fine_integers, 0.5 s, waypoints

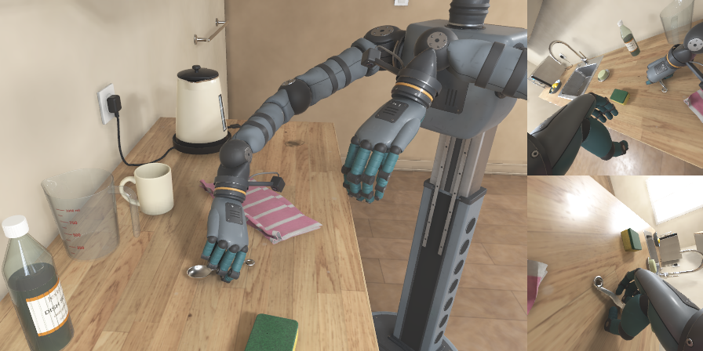R 653 -81 -2, 40 -15 -90, 36 93 0, 13, tips 17 27 106, 17 66 107, 6 44 74, -9 41 66, -21 39 60. L 480 99 202, 0 1 -100, -100 0 0, 51, tips 15 -14 125, 21 -80 125, 4 -80 125, -13 -80 122, -28 -82 109. Camera 982 429 519, -58 -67 -47, -76 65 1
65344,-8076,-194,4967,26589,-1078,1330,1679,2670,10606,1742,6647,10683,624,4351,7420,-944,4063,6604,-2150,3887,5954,48000,9929,20186,-22144,22238,78,5073,1482,-1396,12453,2055,-7965,12494,427,-7971,12538,-1252,-8004,12174,-2770,-8177,10904

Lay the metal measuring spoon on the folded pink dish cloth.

65247,-8089,-474,4938,26628,-1145,439,1763,3259,10613,1797,5973,10767,619,4391,7458,-947,4069,6613,-2139,3892,5953,48022,9976,20182,-22142,22237,84,5086,1489,-1405,12455,2037,-8026,12428,429,-7974,12462,-1269,-7962,12209,-2776,-8152,10957
